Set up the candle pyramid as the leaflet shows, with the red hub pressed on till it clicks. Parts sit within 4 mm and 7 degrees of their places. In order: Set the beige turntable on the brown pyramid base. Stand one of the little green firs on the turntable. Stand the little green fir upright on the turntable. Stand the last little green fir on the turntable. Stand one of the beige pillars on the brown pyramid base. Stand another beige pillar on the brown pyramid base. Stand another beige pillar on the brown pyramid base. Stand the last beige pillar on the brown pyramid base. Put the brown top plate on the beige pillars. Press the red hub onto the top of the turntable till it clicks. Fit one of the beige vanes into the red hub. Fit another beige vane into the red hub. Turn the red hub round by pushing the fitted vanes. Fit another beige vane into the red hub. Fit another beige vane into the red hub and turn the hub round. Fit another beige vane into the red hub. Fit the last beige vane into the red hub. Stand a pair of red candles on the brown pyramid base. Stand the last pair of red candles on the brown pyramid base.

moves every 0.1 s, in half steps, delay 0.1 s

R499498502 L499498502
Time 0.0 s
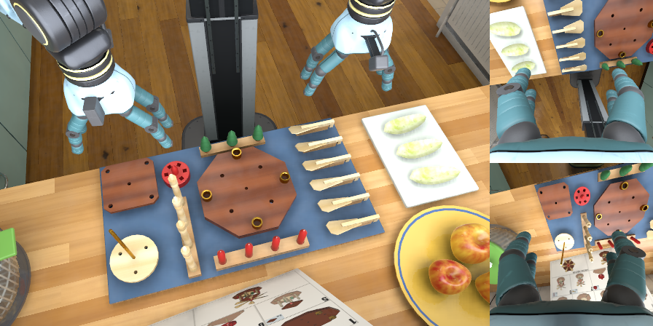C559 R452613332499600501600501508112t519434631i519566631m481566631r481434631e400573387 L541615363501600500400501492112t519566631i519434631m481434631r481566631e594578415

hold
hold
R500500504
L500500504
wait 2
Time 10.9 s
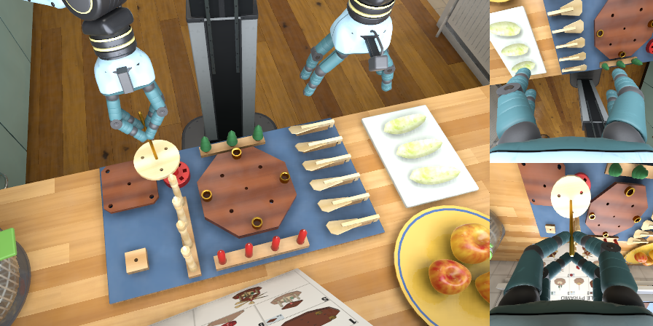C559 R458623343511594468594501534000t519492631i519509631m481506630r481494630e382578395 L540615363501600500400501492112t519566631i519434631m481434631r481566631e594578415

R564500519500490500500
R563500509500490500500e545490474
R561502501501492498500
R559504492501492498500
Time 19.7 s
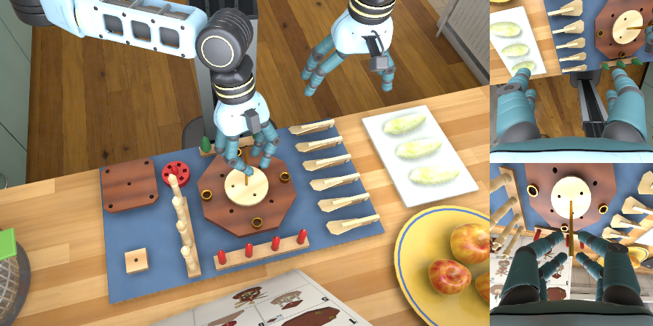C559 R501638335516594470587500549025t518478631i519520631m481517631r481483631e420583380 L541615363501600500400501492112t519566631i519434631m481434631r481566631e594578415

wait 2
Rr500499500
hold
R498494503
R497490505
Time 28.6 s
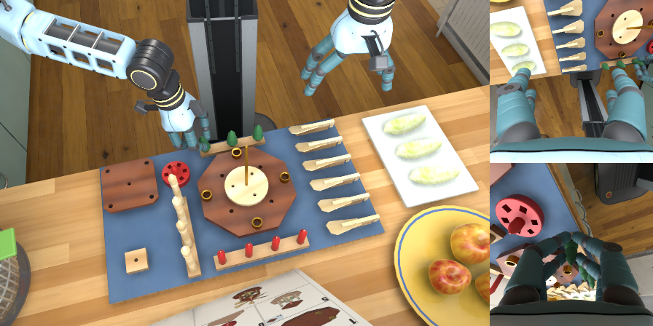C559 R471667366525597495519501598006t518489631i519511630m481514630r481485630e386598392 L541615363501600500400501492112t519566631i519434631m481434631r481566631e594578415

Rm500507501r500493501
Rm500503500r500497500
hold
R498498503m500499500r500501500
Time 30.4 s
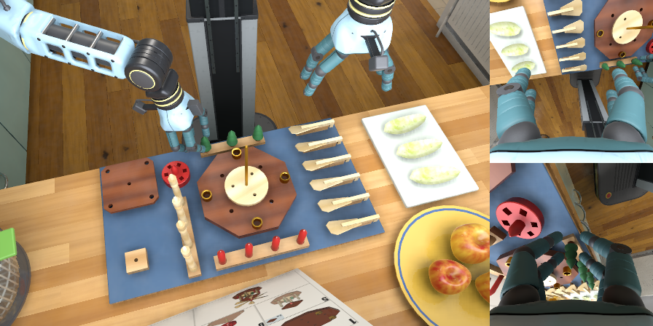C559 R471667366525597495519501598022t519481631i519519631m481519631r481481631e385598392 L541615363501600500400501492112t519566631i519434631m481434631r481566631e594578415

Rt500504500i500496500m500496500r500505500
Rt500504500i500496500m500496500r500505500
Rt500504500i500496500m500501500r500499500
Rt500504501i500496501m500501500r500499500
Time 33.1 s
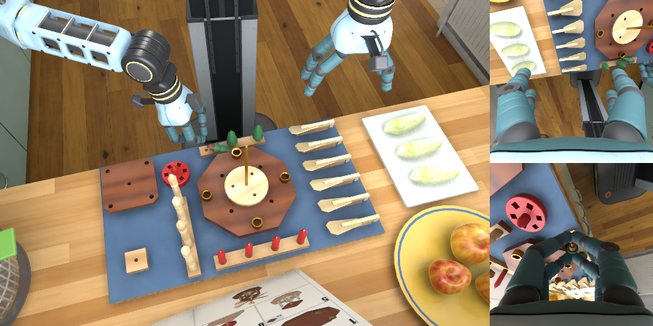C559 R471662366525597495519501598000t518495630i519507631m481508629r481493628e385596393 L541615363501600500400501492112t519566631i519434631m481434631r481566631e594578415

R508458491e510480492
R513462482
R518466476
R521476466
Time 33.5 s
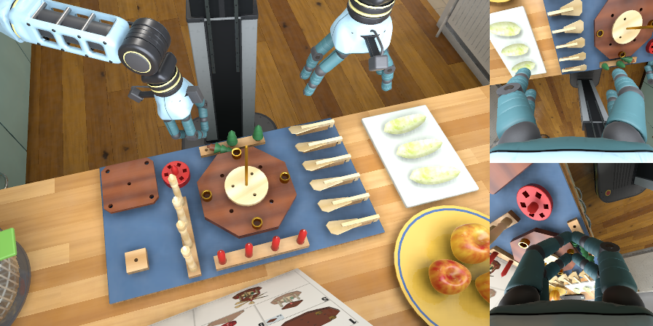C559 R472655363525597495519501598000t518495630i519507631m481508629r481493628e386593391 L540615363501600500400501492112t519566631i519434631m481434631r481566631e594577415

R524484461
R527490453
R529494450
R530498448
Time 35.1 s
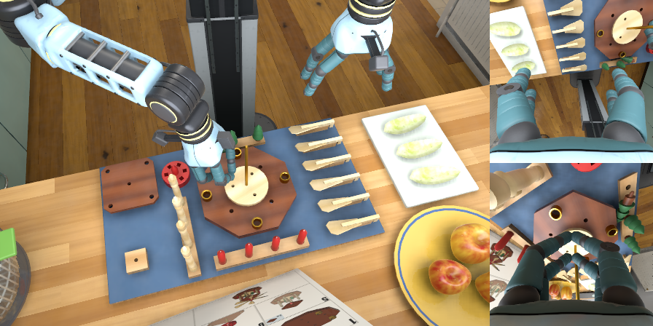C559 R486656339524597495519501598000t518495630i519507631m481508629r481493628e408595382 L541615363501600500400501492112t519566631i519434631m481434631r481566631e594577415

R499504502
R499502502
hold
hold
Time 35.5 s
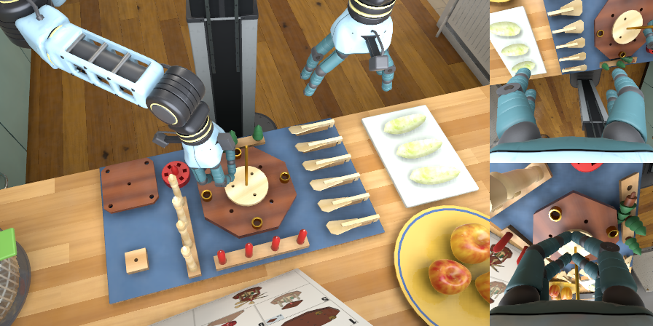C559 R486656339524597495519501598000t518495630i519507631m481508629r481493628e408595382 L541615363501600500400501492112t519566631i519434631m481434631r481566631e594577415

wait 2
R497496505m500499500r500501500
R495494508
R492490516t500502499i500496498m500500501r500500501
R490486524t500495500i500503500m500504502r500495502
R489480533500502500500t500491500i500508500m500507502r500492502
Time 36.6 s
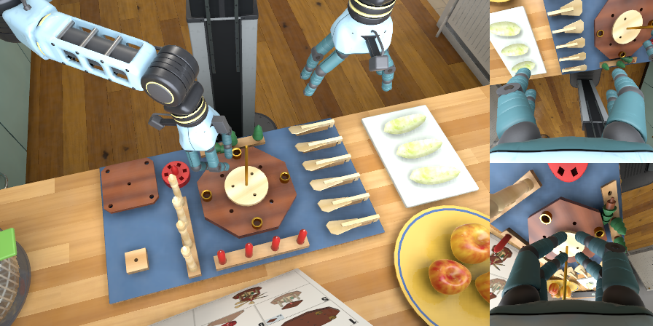C559 R484652346524597493523501597012t518485631i519514631m481515631r481486631e402593384 L541615363501600500400501492112t519566631i519434631m481434631r481566631e594577415

R513482555502534501500t500495500i500506500m500506500r500494500
R517484556503538502500t500495500i500506500m500506500r500494500
R519484557503540502500t500495500i500506500m500505500r500495500
R521490556503540502500i500504500r500496500
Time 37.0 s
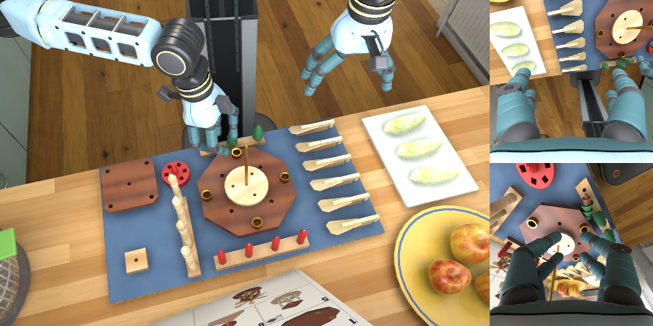C559 R486649355522597489541501591027t519478631i519521631m481522631r481478631e401591384 L541615363501600500400501492112t519566631i519434631m481434631r481566631e594577415

R524496553501540503500t500497500i500503500m500503500r500497500
R527506550502538501500
R530514550502538501500
R534520547502536501500
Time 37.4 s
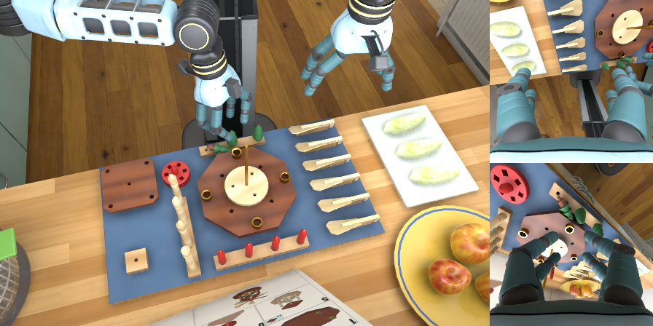C559 R490649364517597485562501578035t519474631i519525631m481525631r481474631e404590383 L541615363501600500400501492112t519566631i519434631m481434631r481566631e594577415

R536526544502536501500
R538528541502534501500
R538528538502532501500
R532526532502528501500e548508495
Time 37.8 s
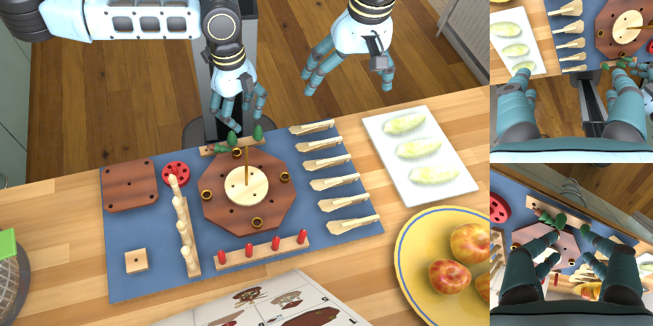C559 R497653372513598483578501563036t519474631i519526631m481526631r481474631e413592381 L541615363501600500400501492112t519566631i519434631m481434631r481566631e594577415

R525524528500522500500
R516524520501514498500
R509526513501508498500
R502526504
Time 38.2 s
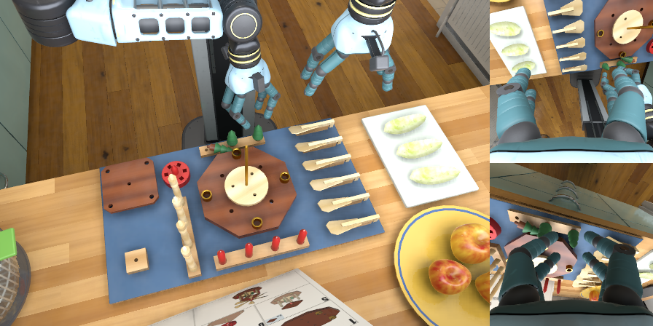C559 R502658376510598482586501551036t519474631i519526631m481526631r481474631e420593380 L541615363501600500400501492112t519566631i519434631m481434631r481566631e594577415

R499526502500502500500
R499526502
R498526503
R498526503
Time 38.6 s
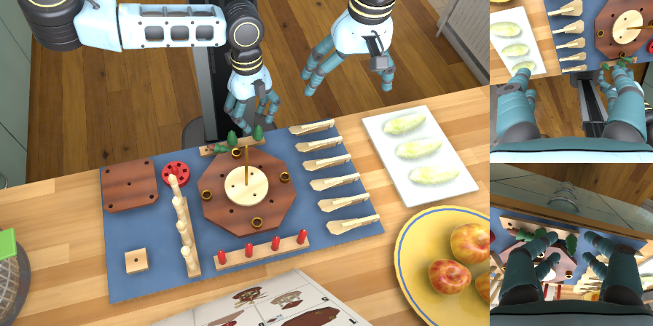C559 R503662377509598482587500549036t519474631i519526631m481526631r481474631e421596380 L541615363501600500400501492112t519566631i519434631m481434631r481566631e594577415

R498526503
R496522502
R496518502
R496512502
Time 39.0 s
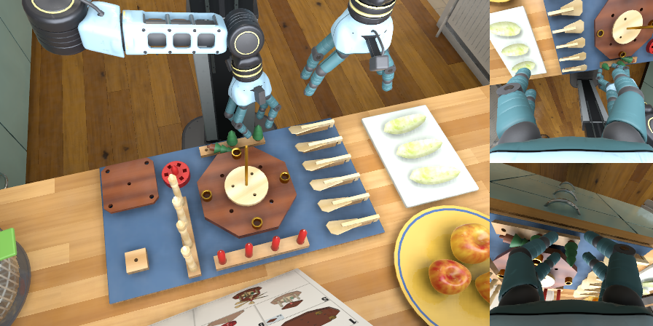C559 R503667377509598482587500549036t519474631i519526631m481526631r481474631e422598381 L541615363501600500400501492112t519566631i519434631m481434631r481566631e594577415

R499508502
R499504502
hold
hold
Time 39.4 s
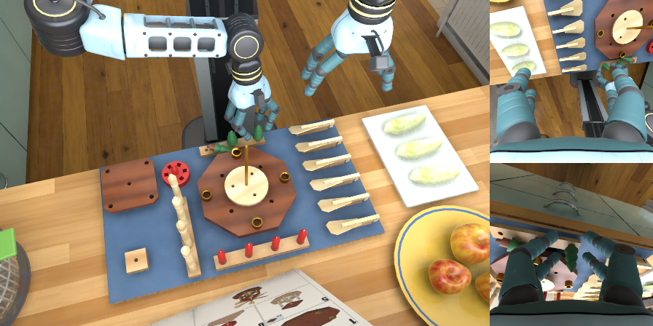C559 R503669377510598482587500549036t519474631i519526631m481526631r481474631e422599381 L541615363501600500400501492112t519566631i519434631m481434631r481566631e594577415

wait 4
R496498502
hold
hold
hold
R499502502t500501500i500499500m500499500r500501500
R499504502t500504499i500493499m500493499r500507499
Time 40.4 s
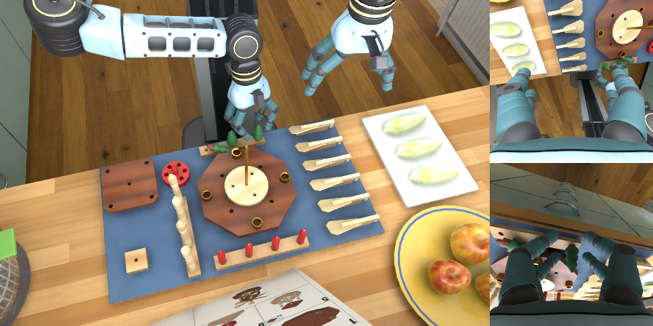C559 R502669377510598482587500549036t519474631i519526631m481526631r481474631e422599381 L541615363501600500400501492112t519566631i519434631m481434631r481566631e594577415

R498506503t500503500i500497500m500497500r500503500
R498506503t500503499i500495499m500495499r500505499
Rt500500501i500501500m500501500r500499500
hold
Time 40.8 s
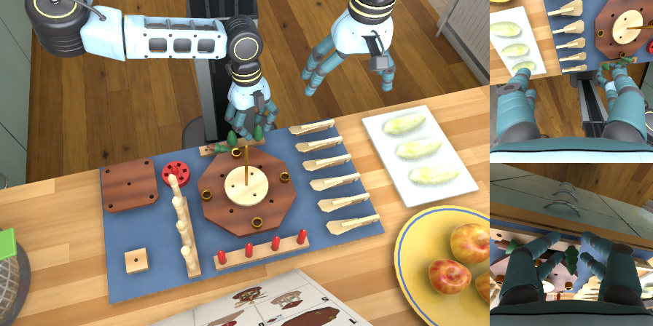C559 R502670377510598482587500549028t519477631i519522631m481522631r481478631e422600381 L541615363501600500400501492112t519566631i519434631m481434631r481566631e594577415

hold
Rt500505500i500496501m500496501r500504501
Rt500506499i500496500m500496500r500504500
Rt500506499i500495500m500495500r500504500
Rt500505500i500495500m500495500r500505500
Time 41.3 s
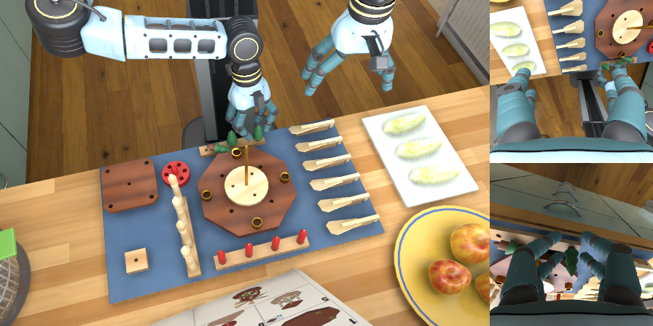C559 R502670377510598482587500549024t518480631i519520631m481520631r481480631e422600381 L541615363501600500400501492112t519566631i519434631m481434631r481566631e594577415

Rt500504500i500495500m500495500r500505500
Rt500504500i500495500m500495500r500505500
Rt500505500i500495500m500495500r500505500
Ri500495500m500500499r500500499
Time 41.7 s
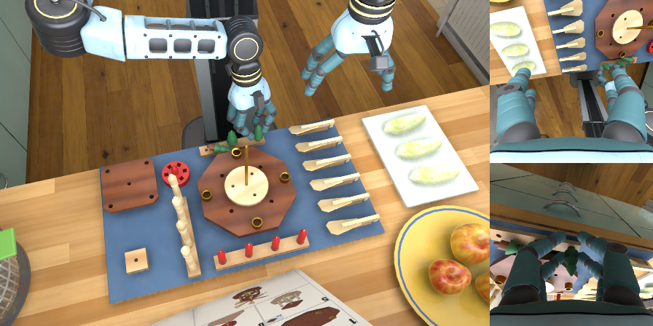C559 R502670377510598482587500549014t518485631i519515631m481516631r481483631e422600381 L541615363501600500400501492112t519566631i519434631m481434631r481566631e594577415

Rt500504500i500495500m500500499r500500499
Rt500505500i500495500r500500499
Rt500505500i500495500
Rt500505500i500495500
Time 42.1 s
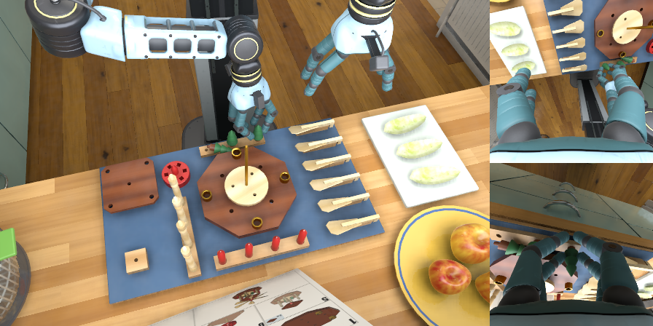C559 R502670377510598482587500549003t518490631i519510631m481517631r481483631e422600381 L541615363501600500400501492112t519566631i519434631m481434631r481566631e594577415

Rt500501499i500498499m500498499r500502499
Rt500503498i500494497m500493498r500507498
Rt500504497i500491495m500490497r500510497
Ri500492496
Rt500505498i500492496m500490497r500510497
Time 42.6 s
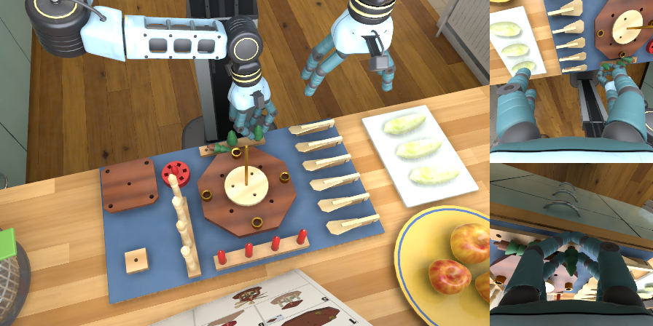C559 R502670377510598482587500549000t518494630i519506630m481515631r481485631e422600381 L541615363501600500400501492112t519566631i519434631m481434631r481566631e594577415

Rm500491497
Rr500509497
hold
hold
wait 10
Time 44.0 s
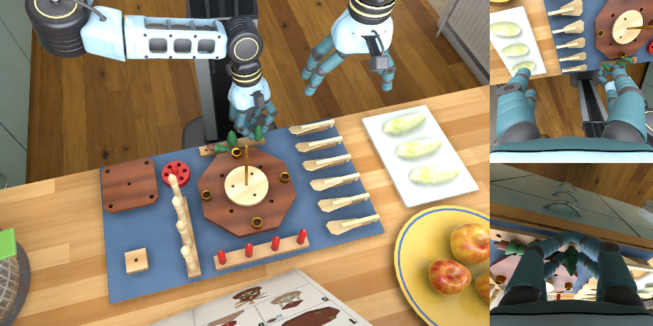C559 R502670377510598482587500549000t518494630i519506630m481515631r481485631e422600381 L541615363501600500400501492112t519566631i519434631m481434631r481566631e594577415

hold
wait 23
R497496501
R497494501
hold
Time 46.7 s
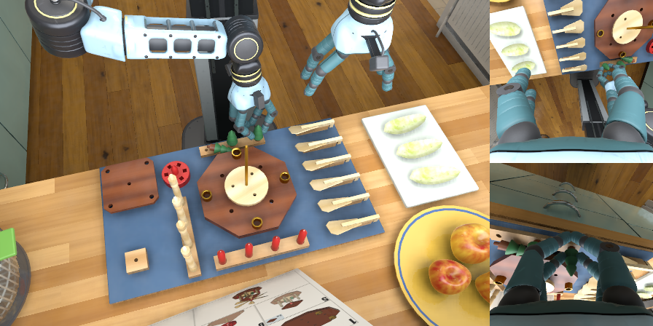C559 R502670377510598482587500549000t518494630i519506630m481515631r481485631e422600381 L541615363501600500400501492112t519566631i519434631m481434631r481566631e594577415

hold
hold
hold
hold
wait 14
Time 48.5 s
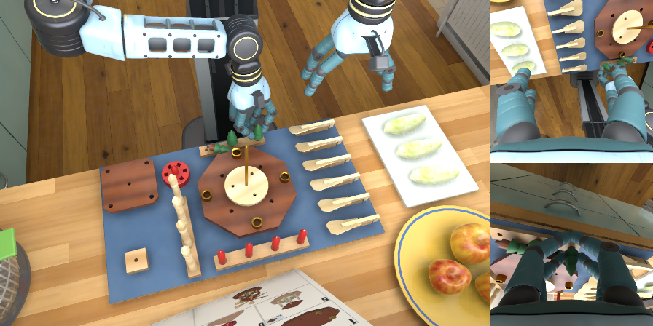C559 R502670377510598482587500549000t518494630i519506630m481515631r481485631e422599381 L541615363501600500400501492112t519566631i519434631m481434631r481566631e594577415

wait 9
R496496502
R496494502
R496490502
R499488502
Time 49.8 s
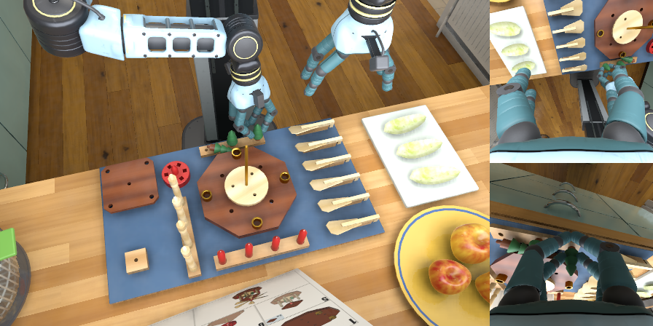C559 R502669377510598482587500549000t518494630i519506630m481515631r481485631e421599381 L541615363501600500400501492112t519566631i519434631m481434631r481566631e594577415

R499482502
R499476502
R499468502
R498462499
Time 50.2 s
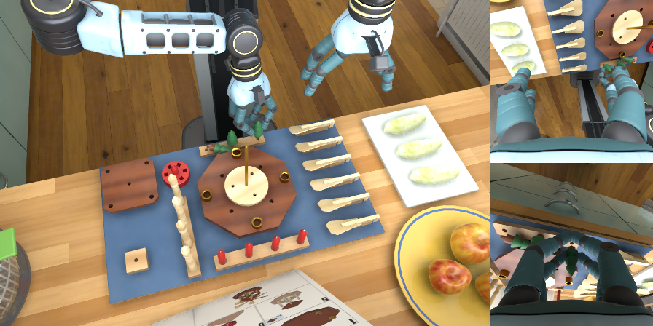C559 R502666377510598482587500549000t518494630i519506630m481515631r481485631e421598381 L541615363501600500400501492112t519566631i519434631m481434631r481566631e594577415

R498456499
R498454496
R496454495500498500500
R494456491500496500500
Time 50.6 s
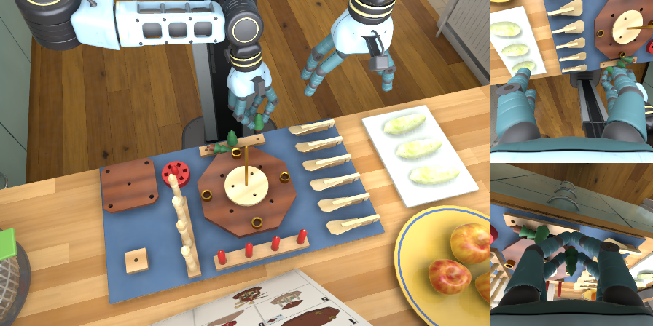C559 R502658376510598482587500549000t518494630i519506630m481515631r481485631e421595380 L541615363501600500400501492112t519566631i519434631m481434631r481566631e594577415

R490462486500490500500
R484470480500486500500
R479480473500478500500
R475488465498474499500
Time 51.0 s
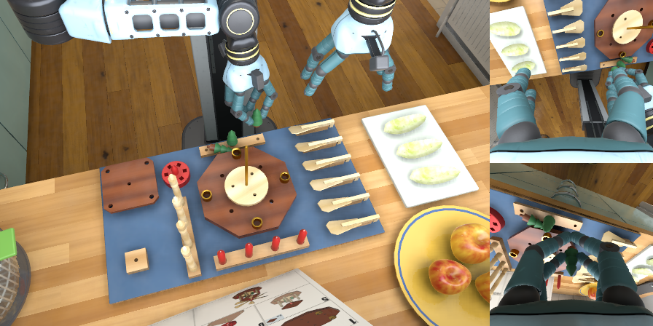C559 R501652373511598483584500555000t518494630i519506630m481515631r481485631e418592380 L541615363501600500400501492112t519566631i519434631m481434631r481566631e594577415

R470496462500468500500
R468498461500466500500
R466500460500466500500
R464502459498466499500
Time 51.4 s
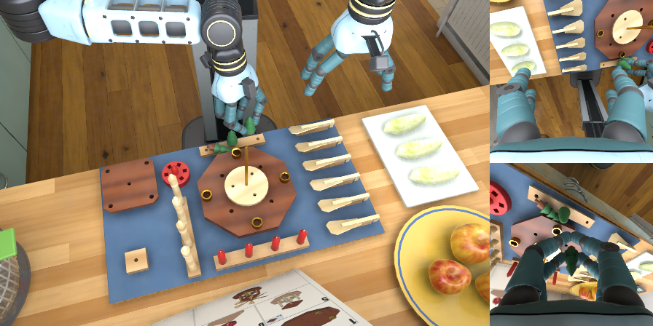C559 R496651366514598486572500570000t518494630i519506630m481515631r481485631e412591381 L541615363501600500400501492112t519566631i519434631m481434631r481566631e594577415

R466502457498466499500
R466502457500466500500
R468500456500468500500
R470502458500468500500
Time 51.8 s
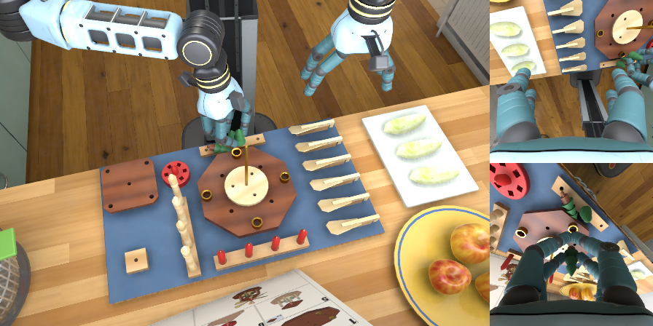C559 R490652359517598489556500583000t518494630i519506630m481515631r481485631e406592382 L541615363501600500400501492112t519566631i519434631m481434631r481566631e594577415

R476504456497468501500
R480506457497470501500
R487508457497472501500
R493508458500474500500
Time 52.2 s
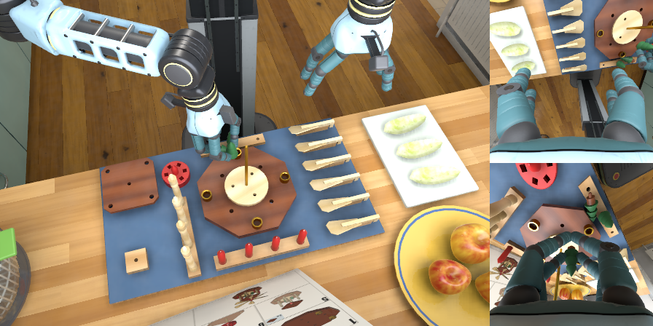C559 R486653351519598492539500592000t518494630i519506630m481515631r481485631e404593383 L541615363501600500400501492112t519566631i519434631m481434631r481566631e594577415

R501510458500476500500
R504510460500478500500
R503510464498482499500
R503510473498486499500
